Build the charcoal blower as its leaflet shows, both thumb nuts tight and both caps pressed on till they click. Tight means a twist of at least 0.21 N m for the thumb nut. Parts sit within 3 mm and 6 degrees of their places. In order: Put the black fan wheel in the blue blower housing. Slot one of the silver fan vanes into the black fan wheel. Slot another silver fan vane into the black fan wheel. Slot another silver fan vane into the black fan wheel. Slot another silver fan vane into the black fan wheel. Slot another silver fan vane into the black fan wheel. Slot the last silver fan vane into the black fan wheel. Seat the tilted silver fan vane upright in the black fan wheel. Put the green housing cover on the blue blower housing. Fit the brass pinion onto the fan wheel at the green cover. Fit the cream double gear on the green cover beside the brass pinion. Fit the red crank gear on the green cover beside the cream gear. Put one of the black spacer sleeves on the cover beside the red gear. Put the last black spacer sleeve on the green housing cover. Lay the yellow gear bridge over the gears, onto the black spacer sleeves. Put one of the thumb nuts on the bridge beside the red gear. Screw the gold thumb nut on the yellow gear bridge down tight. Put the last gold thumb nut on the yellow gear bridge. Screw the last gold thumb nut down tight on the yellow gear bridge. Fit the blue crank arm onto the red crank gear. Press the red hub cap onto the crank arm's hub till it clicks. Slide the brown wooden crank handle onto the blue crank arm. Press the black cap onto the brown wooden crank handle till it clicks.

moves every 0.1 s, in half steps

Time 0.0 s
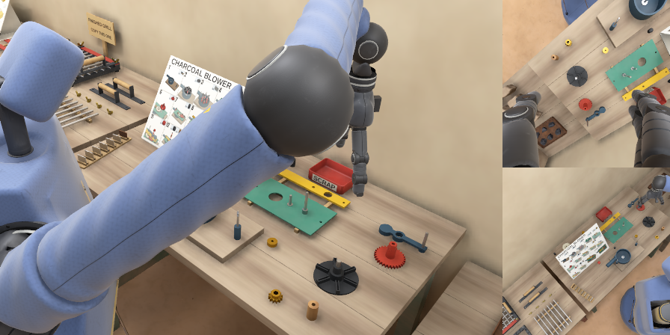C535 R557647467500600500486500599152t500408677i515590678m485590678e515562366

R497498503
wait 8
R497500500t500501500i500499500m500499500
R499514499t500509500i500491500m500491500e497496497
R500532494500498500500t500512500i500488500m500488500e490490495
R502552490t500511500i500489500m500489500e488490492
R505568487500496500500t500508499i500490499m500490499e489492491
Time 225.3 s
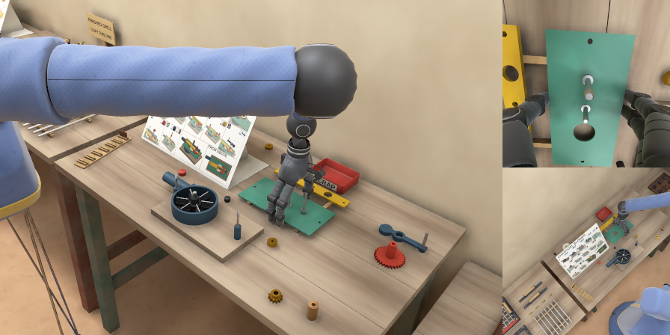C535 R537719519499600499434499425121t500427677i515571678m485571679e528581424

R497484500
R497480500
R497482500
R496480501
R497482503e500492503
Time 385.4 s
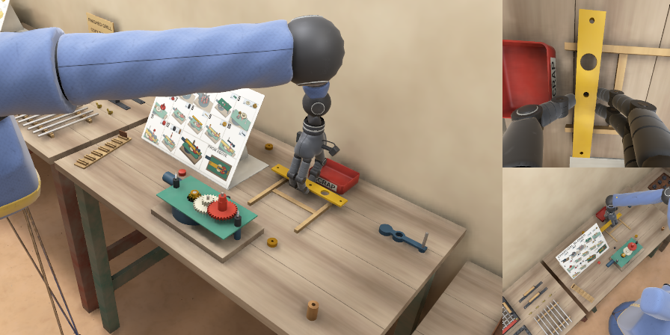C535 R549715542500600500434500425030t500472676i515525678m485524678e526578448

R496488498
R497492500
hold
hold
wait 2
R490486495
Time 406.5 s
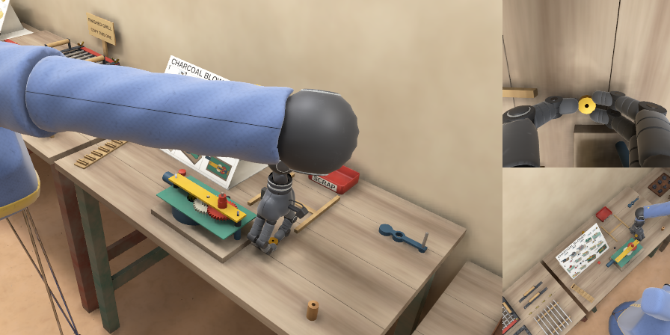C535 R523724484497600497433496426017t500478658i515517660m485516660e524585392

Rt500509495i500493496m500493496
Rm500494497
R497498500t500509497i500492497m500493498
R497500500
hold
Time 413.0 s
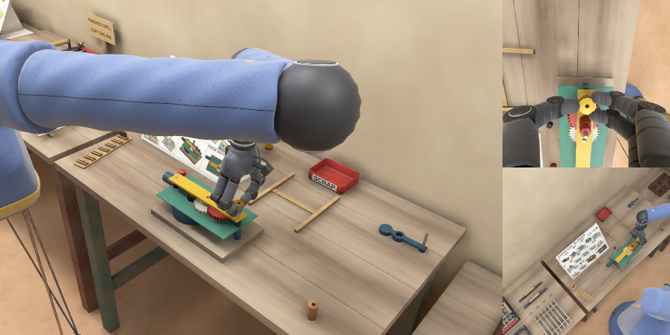C535 R500694484497600497433496426014t500479658i515517660m485515659e522573388

R496510498
R497506500
R497504500
hold
hold
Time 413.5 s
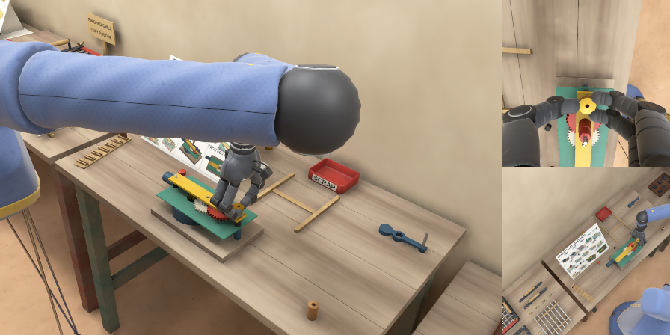C535 R500697484497600497433496426014t500479658i515517660m485515659e522575388

hold
hold
hold
Rt500508497i500491496
hold
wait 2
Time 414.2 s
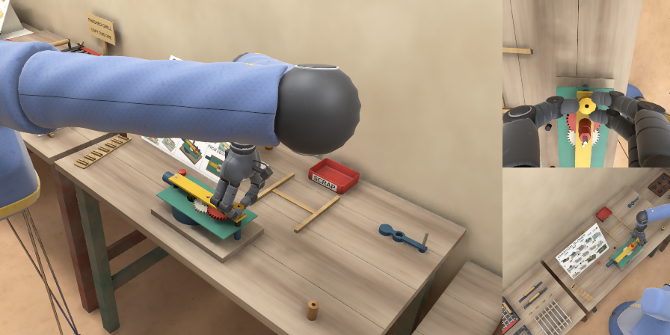C535 R500697484497600497433496426014t500479659i515516660m485515659e522575388

R497498500
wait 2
R497498500
hold
R497500500
R497502500
hold
R499500501
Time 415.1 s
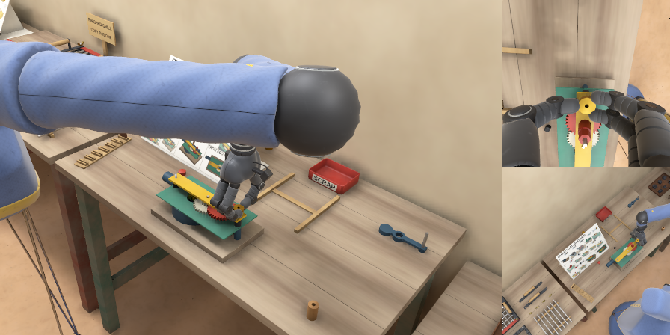C535 R500698484497600497433496426014t500479659i515516660m485515659e522575388

R499500501
R497502500
hold
R497500500
R497500500
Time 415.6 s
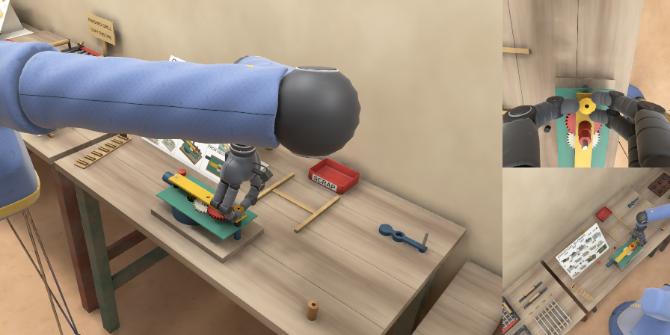C535 R500698484497600497433496426014t500479659i515516660m485515659e522576388

R497502500
R497502500
R497502500
R499502501
R497496500
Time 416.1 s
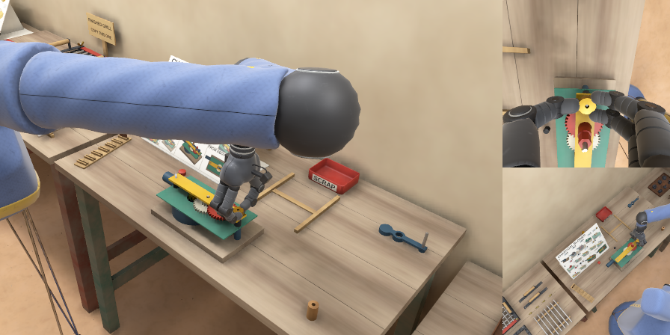C535 R500699484497600497433496426014t500479658i515516660m485515660e522576389

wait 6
R499498501
hold
R499500499
hold
hold
R499498501
hold
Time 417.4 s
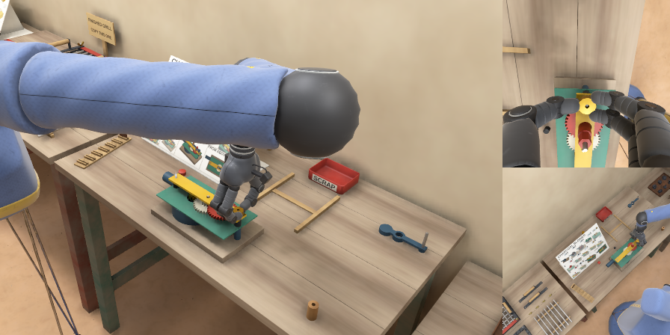C535 R500700484497600497433496426014t500479658i515516660m485515660e522576389

hold
hold
R499500499
hold
R497498500
hold
hold
Rt500507496i500494497m500494497
Rt500506497i500495498m500495498
Rt500505497m500496498
Ri500496498
Rt500504498
hold
Rm500497499
hold
Ri500497499
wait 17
R500498500500504500500
R499498501499516499500
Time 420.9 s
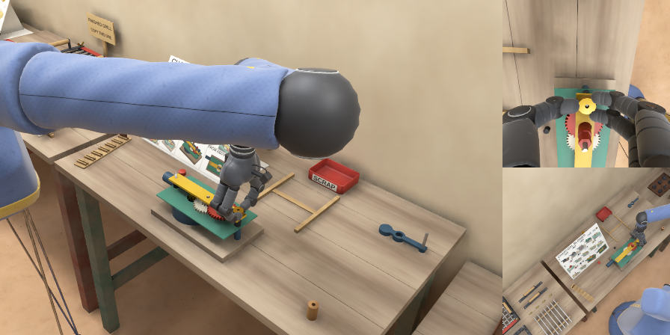C535 R500700484497600497432496426015t500479658i515517660m485516660e522576388

R497498500499526499500
R497498500499530499500
R497498500499532499500
R497498500499532499500
R497498500500532500500
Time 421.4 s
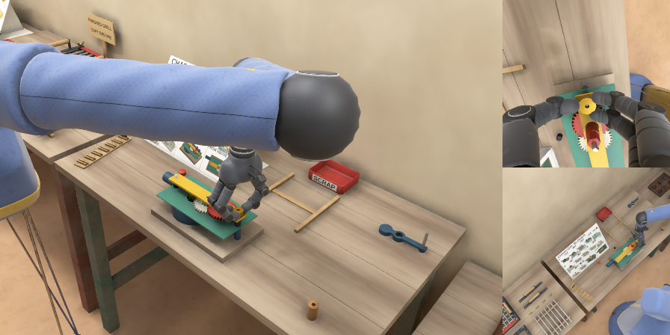C535 R500700484497600496415496447015t500479658i515517660m485516660e523577389

R497498500500532500500
R497498500499532499500
R497498500499532499500
R497498500499532499500
R497498500499532499500
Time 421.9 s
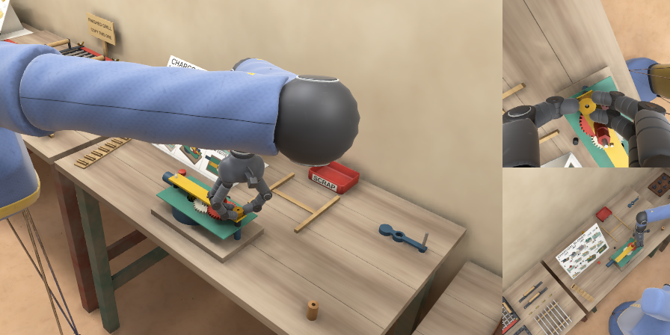C535 R500700484497600497404496474015t500479658i515517660m485516660e522579388

R497498500499532499500
R497498500499532499500
R497498500499530499500
R497498500499530499500
R497498500500532497500
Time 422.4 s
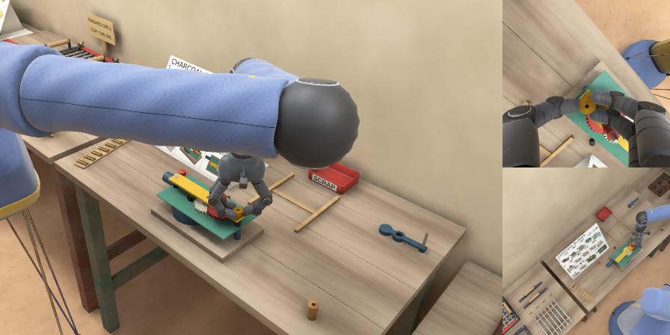C535 R500700484497600496400497502015t500479658i515517660m485516660e522580388

R497500500500532497500i500496499m500496499
R497500503499528499500t500503499i500497499m500497499
R499498501500494500500
hold
hold
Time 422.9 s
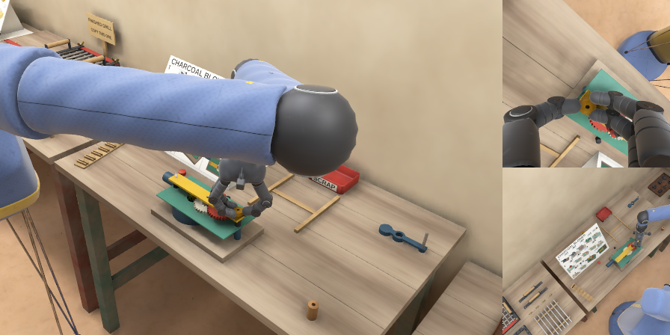C535 R500699483496600498401496510012t500481658i515514660m485515660e522581385

R496498501
hold
R497498500500500500500t500502499i500498499m500497498
Rt500501500i500499500m500499500
Rt500499500i500501500m500501500
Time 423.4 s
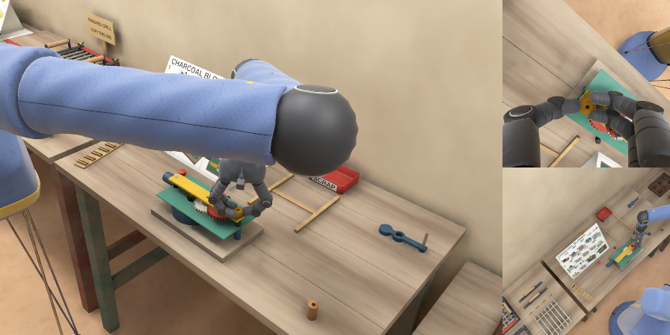C535 R500699483496600498401496510012t500480658i515514660m485515660e522581385

Rt500498500i500503500m500503500
R497498500t500496500i500504500m500504500
Rt500496500i500504500m500504500
Ri500503500m500504500
Rt500500499m500504500
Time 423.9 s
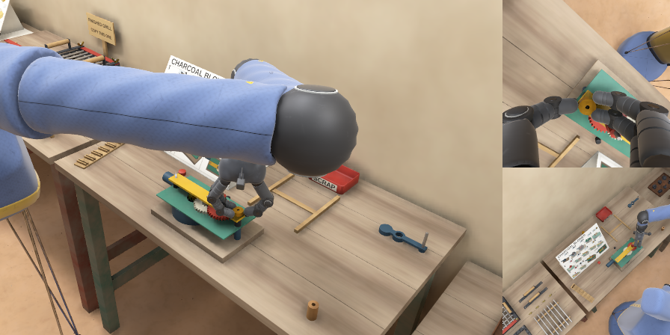C535 R500699483496600498401496510021t500476658i515519660m485519660e522581385

Rt500501500
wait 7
Rm500499500
hold
hold
R497496500
Re499492499
hold
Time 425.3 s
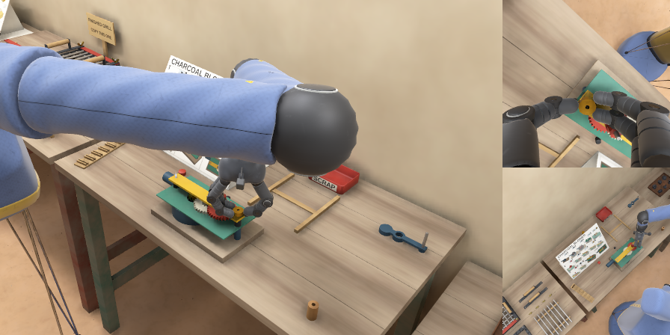C535 R500699483496600498401496510021t500477658i515520660m485521660e522580385

Rm500499500
R499496501
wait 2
R497496500500496500500
R496496501500474500500
R496496501501452501500
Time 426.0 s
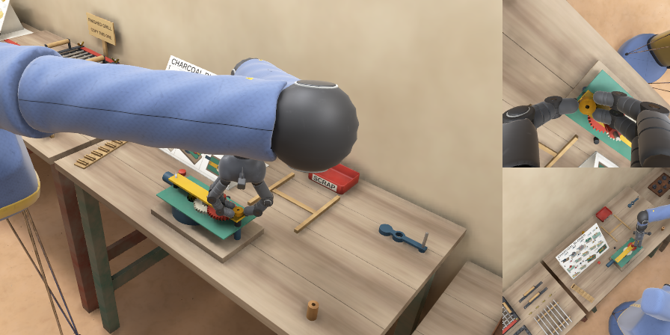C535 R500699483496600498400496503021t500477658i515520660m485521660e522579386

R496498501501440501500m500499500
R496498501501436501500m500499500
R496498501501436501500
R494496503503436503500
R494496503503438503500
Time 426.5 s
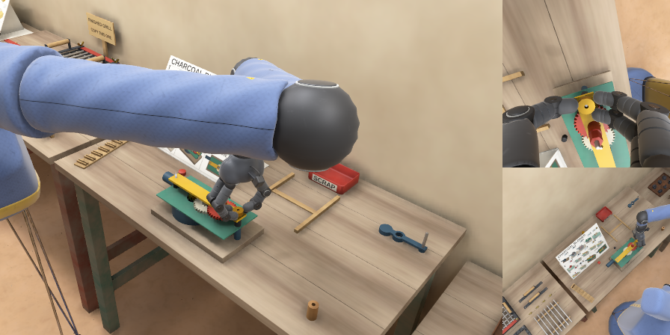C535 R500699483496600497412495453021t500476658i515520660m485520660e522580386

R496498501501438501500m500501500
R497498500501442501500t500501499
R497498500501462501500
hold
hold
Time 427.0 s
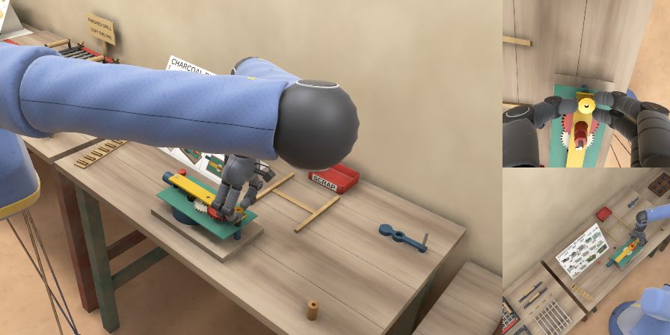C535 R500699484495600496442494419021t500476658i515520660m485521660e522580387

hold
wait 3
Rt500500501i500495500m500495500
hold
Rm500495500
Rt500502500i500500499m500499499
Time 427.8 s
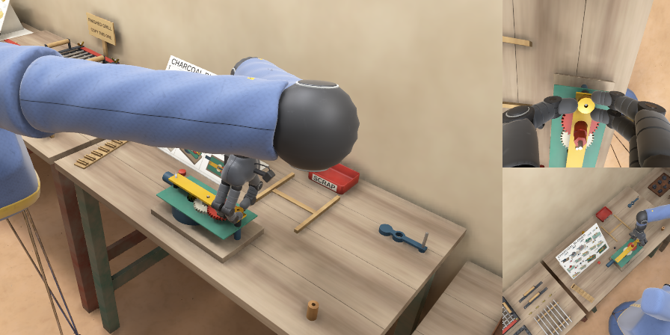C535 R499699484495600496441494419019t500475659i515517660m485517661e522580387

Rt500504499i500499499m500499498
Rt500506498i500498498m500497498
hold
Ri500496498
Ri500496499
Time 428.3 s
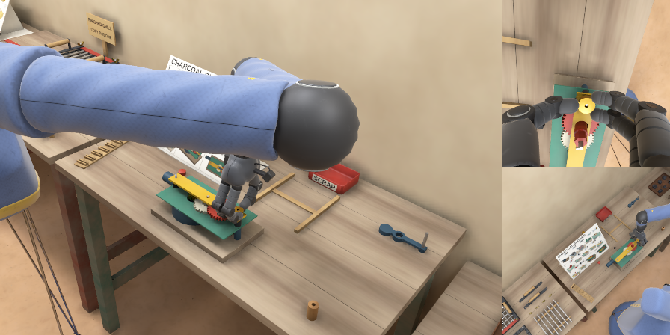C535 R500699484495600496441494419018t500477658i515517660m485518660e522580387

Rm500496498
hold
Ri500497499m500497499
Rt500503499i500498499
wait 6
R497496500
hold
hold
hold
R497498500500504500500
R497498500499514499500
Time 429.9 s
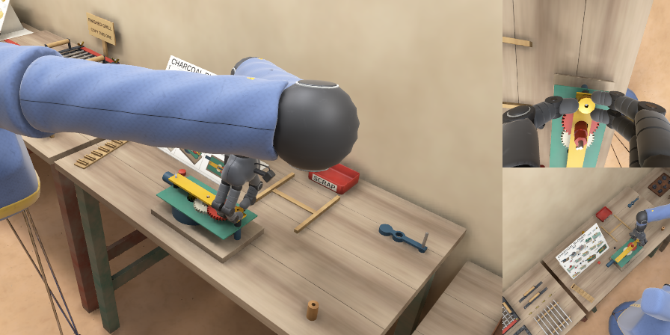C535 R500699484495600496441494420018t500477659i515517660m485518660e522580387

R497496500500520497500
R497496500500522497500
R497498500500522500500
R497498500500522500500
R497496500499522499500t500504498
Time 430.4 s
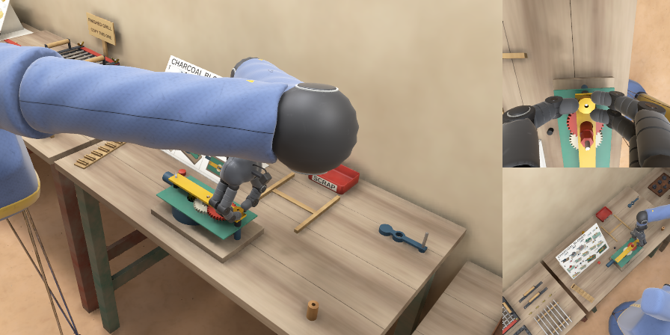C535 R500699484495600497428495431017t500477659i515516660m485517660e522581386

R496496501499522499500
R497498503499522499500i500498499
R497496500500522500500
R497496500500522500500
R497498500499522499500
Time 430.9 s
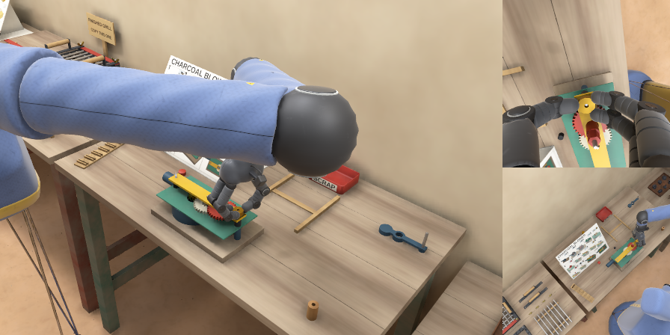C535 R500699484495600497414494449017t500477658i515516660m485517660e522582386

R497498500499522499500
R496496501499522499500
R497496500500522497500
R497498500500522497500
R497498500500522500500i500497499
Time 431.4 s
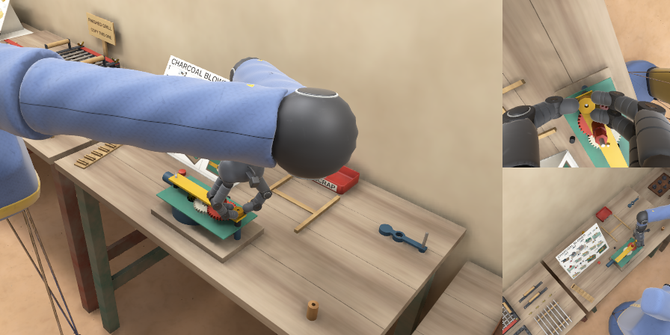C535 R500699484496600497406495466017t500478658i515516660m485517660e522582386

R496498501500522500500t500504498m500496498
R496496501499522499500
R497496500499522499500
R497498500499522499500
R497498500500522500500
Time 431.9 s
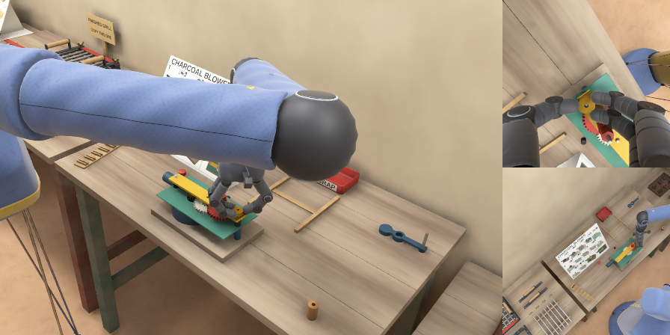C535 R500699484496600497401495485017t500478658i515516660m485517660e522583385

R497498500500522500500
R497496500500522497500
R497496500500518497500
hold
hold
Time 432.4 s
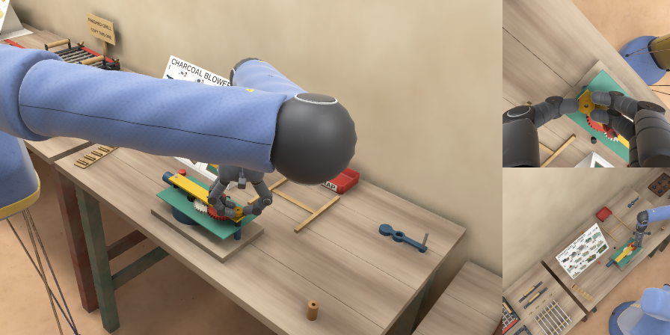C535 R500699484496600498400496503017t500478658i515516660m485517660e522584384

R497498500500506500500
R497498500499530499500
R497498500497558497500
R497498503497574497500
R498498504500484500500
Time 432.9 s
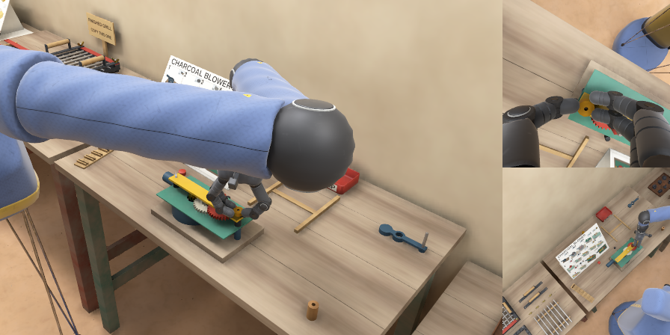C535 R499698482496600499406496535015t500479658i515514659m485519661e521585381

Rt500504499i500499499
Rm500494498
hold
Ri500499500
R496496498500500500500t500503499m500496499
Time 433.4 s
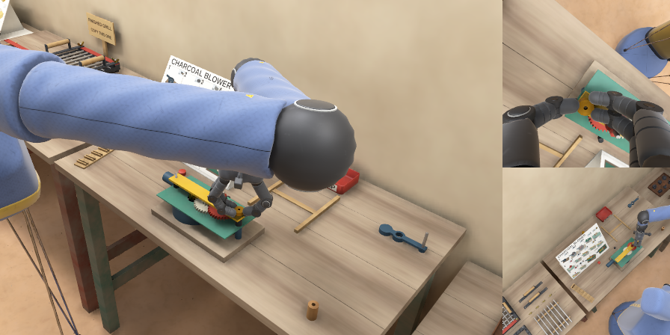C535 R500699483496600498401496516015t500478659i515513658m485518661e521585383

Rt500501499i500500501m500499499
Rt500499500i500502500m500501500
Rt500497500i500503500m500503500
Rt500497500i500504500m500504500
Ri500503500
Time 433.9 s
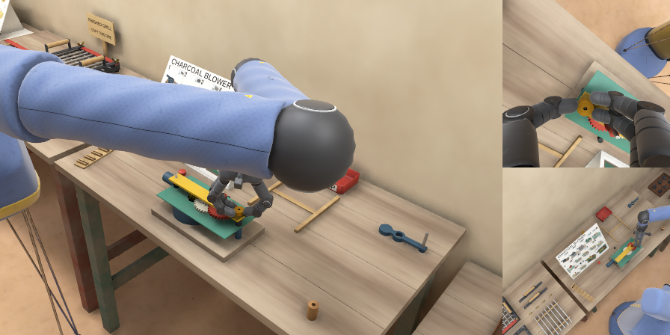C535 R500698483495600498401496516020t500475659i515515659m485520661e521585383

hold
Rt500502500i500504501
Ri500504501m500500499
Ri500504501
hold
hold
Rt500501500
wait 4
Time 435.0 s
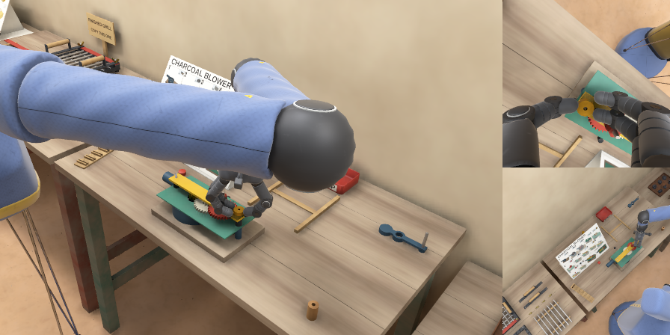C535 R500698483495600498401496516023t500476659i515521660m485522660e521585383

R497498500500492500500t500501499
R496498501501468501500
R497496503501448501500
R497496506503438500500
R496496504503436500500t500502499
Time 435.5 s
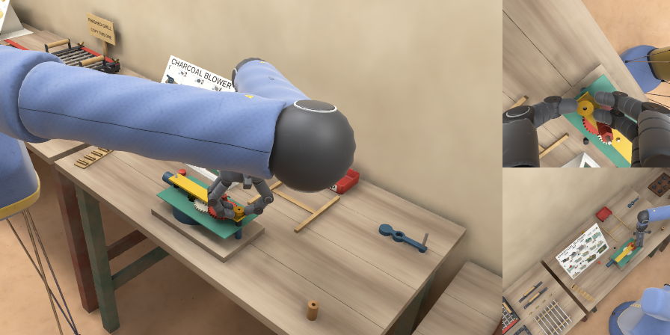C535 R500698483495600498401495484023t500476659i515521660m485522660e521586383

R493498504501436501500
R494498503501436501500
R497498503503434503500t500503499
R497498500503436503500t500504499
R496496498499516499500
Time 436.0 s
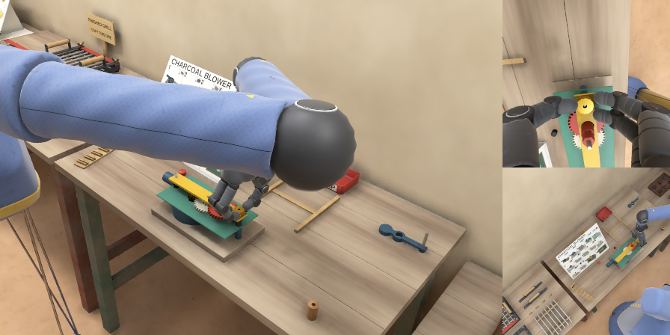C535 R500698484494600497427494432023t500476658i515521660m485522660e522586384

hold
hold
R496498498t500504499
hold
R496498498500506500500e499492493
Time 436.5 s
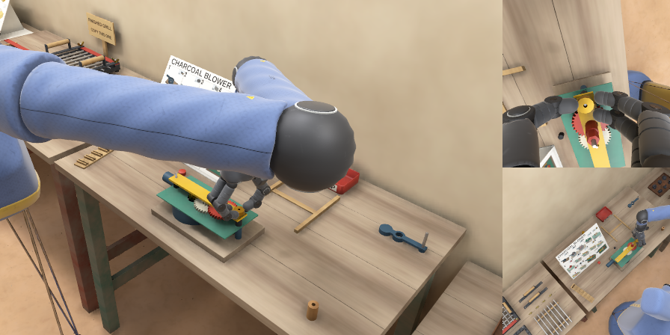C535 R500698484495600497416494447023t500476659i515521660m485522660e522587384

R494498497499520499500e500474497
R494498497499532499500e499464501
R494498497499540499500e499464499
R496498498499542499500e499482496
R496496498499540499500e497494494
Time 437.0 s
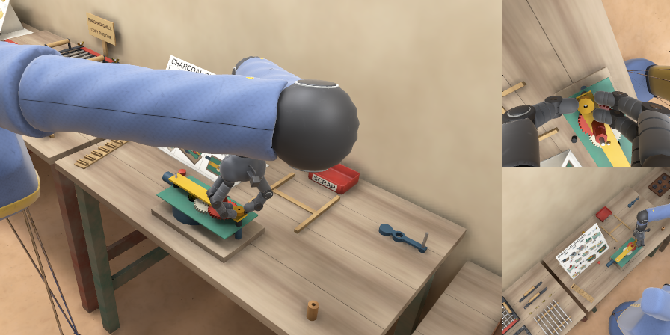C535 R500698484495600497405494468022t500477659i515521660m485522660e522579386

R494498500499534499500
R494498500499522499500
Rt500502499
hold
hold
Rt500501500i500496501m500495500
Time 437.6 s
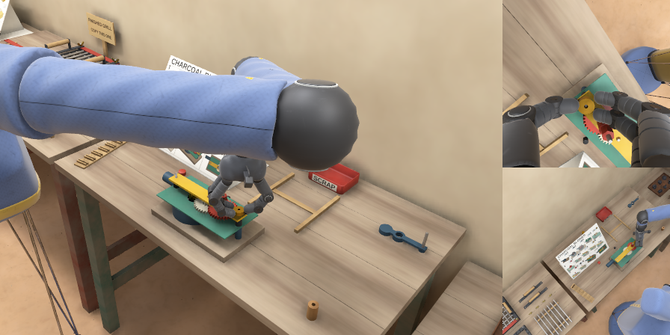C535 R500698484496600497401495488022t500477658i515521660m485522660e522579386

Rt500499500
Ri500495500m500495500
R497498500i500495500m500500499
Rt500501500i500495500
Ri500495500m500501500
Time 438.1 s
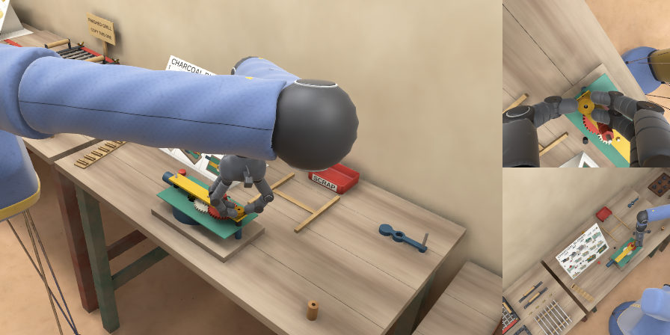C535 R500698484495600497401495488019t500476659i515515660m485519660e522579386

Ri500495500
Rt500502500i500499500
Rt500504499i500498499m500498499
Rt500505498i500498498m500497499
Rt500504498m500498499
Rm500498499
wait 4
Rm500497499
hold
Ri500497498
hold
hold
Rt500504498
hold
hold
R497496500501502499500
R497496500501510499500
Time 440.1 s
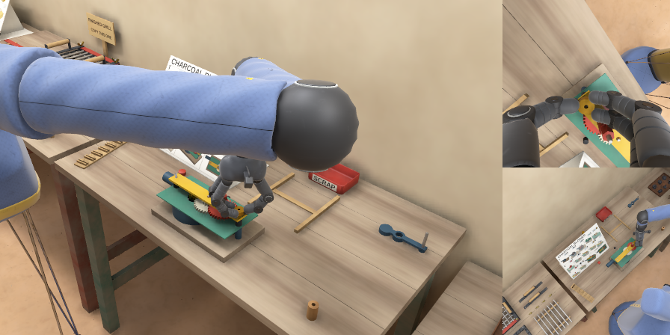C535 R500698483496600498401495489016t500478658i515513660m485519660e522579385

R497496500500518500500m500497498
R496496501499522499500
R496496501499522499500
R497496500499522499500
R497496500500522500500
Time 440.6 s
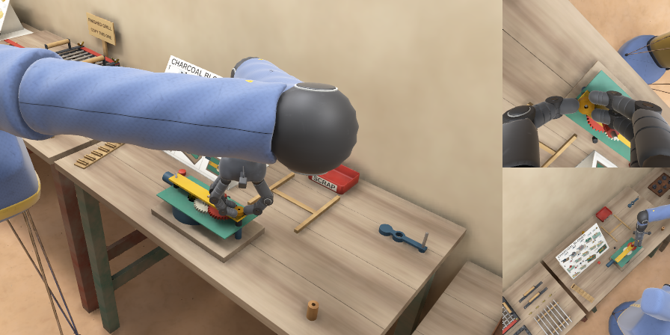C535 R500698483496600498400496507016t500478658i515513660m485519660e522580385

R497496500499522499500
R497496500499522499500
R497496500499524499500
R497498500500500500500
hold
